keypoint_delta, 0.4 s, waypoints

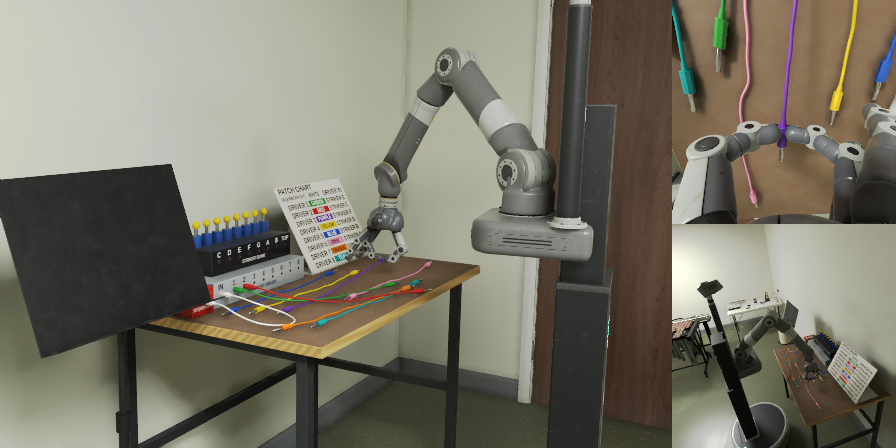R 153 494 2369, -6 100 3, -86 -7 50, 5, tips 0 -16 157, 30 106 170, 0 12 160, -30 104 173. Base. Camera 545, 0 16 99, 100 -1 0

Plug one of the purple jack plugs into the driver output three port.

R502476500495500503504500498t500515491i500490506m500474483r500504498 B500500500
